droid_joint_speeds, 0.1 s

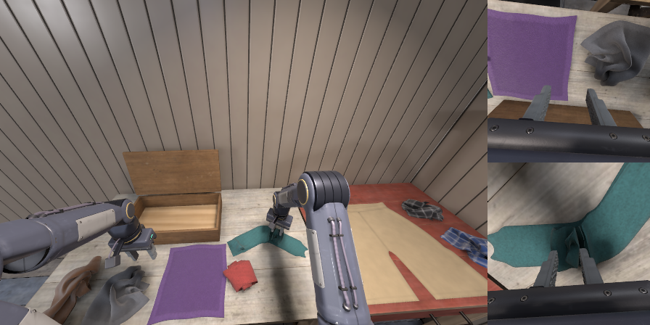R joints -14 53 -24 89 -2 40 34, 524 -207 65, 0 0 -100, 55 84 0, 31. L joints -34 13 -51 115 -11 52 -9, 368 310 221, 0 -1 -100, 0 100 -1, 51. Torso joints 563. Base. Camera 62 -6 796, 83 -6 -56, -8 -100 0

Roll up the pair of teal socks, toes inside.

[0.00, 0.01, 0.00, -0.02, 0.00, 0.01, 0.01, 0.72, 0.00, 0.00, 0.00, 0.00, 0.00, 0.00, 0.00, 0.54, 0.000, 0.000, 0.000, 0.00]
